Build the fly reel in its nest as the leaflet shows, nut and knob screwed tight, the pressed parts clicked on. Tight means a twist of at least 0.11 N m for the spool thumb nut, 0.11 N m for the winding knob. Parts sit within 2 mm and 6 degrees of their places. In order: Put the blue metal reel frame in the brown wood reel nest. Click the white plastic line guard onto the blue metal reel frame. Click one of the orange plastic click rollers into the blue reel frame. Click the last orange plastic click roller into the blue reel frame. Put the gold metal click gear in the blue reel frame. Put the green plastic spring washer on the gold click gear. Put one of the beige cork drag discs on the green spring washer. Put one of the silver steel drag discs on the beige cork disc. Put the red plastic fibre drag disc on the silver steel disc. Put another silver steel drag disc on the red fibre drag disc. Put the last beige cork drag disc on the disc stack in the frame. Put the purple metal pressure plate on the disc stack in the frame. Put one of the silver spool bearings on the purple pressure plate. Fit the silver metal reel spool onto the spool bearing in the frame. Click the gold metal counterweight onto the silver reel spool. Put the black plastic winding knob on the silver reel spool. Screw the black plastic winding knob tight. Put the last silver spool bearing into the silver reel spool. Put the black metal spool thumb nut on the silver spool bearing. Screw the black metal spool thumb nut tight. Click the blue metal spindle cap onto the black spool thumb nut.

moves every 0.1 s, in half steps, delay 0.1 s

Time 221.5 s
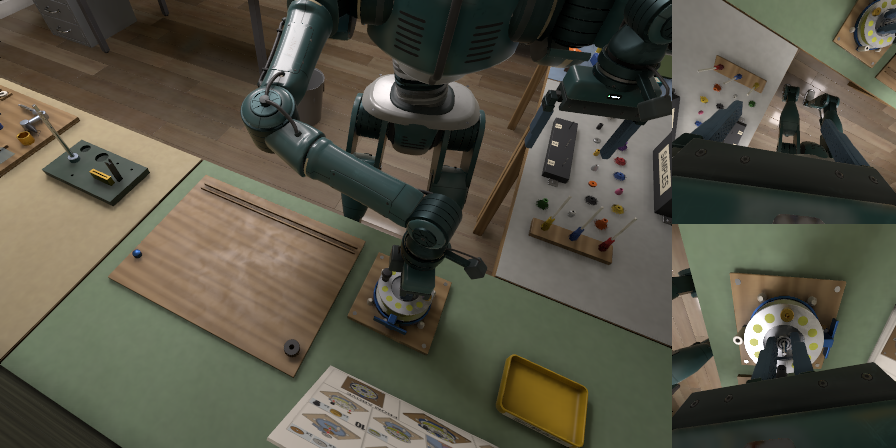C554 R533659326498600499481498402020e476597369 L598604360499600501402499520110e670568369

hold
hold
R503500500500500500515
R503500500500500500506
hold
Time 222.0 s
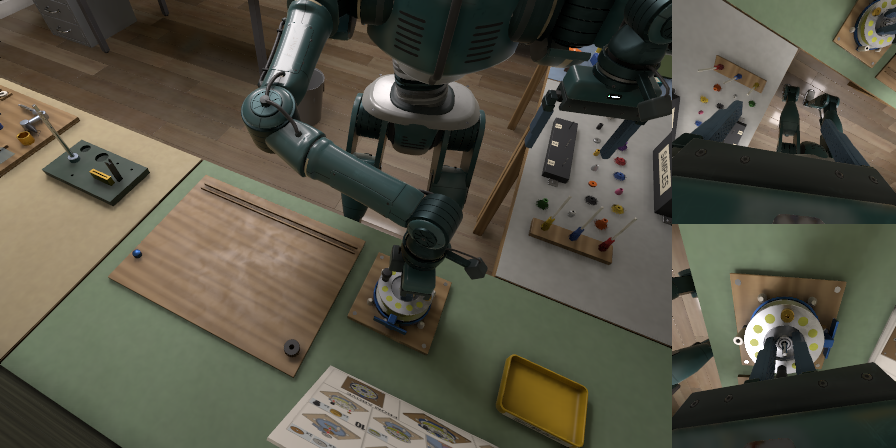C554 R534659326498600498481498402025e477597369 L598604360499600501402499520110e670568369

R499500498
R499486498
R500462500
R490446495
